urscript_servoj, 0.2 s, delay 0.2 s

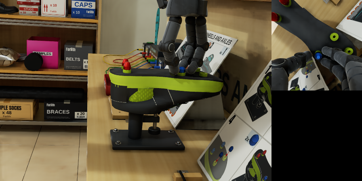R joints 149 27 -128 102 -76 48 118, 694 -173 209, -1 0 -100, 81 59 -1, 22, tips 0 -23 177, 15 21 178, -15 21 178. Torso joints 326. Base. Camera 473 -968 359, 14 96 -26, 99 -13 7
servoj([2.6036, 0.4660, -2.2255, 1.7836, -1.3256, 0.8442, 2.0547])
rq_move(219)
set_thumb([0.000, -0.023, 0.177])
set_index([0.015, 0.021, 0.178])
set_middle([-0.015, 0.021, 0.178])
set_torso([0.326])
set_base([0.000, 0.000, 0.0000])

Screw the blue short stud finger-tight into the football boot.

servoj([2.6204, 0.4515, -2.2623, 1.7782, -1.2914, 0.8605, 1.8230])
set_thumb([0.000, -0.023, 0.176])
set_base([0.000, 0.000, -0.0001])
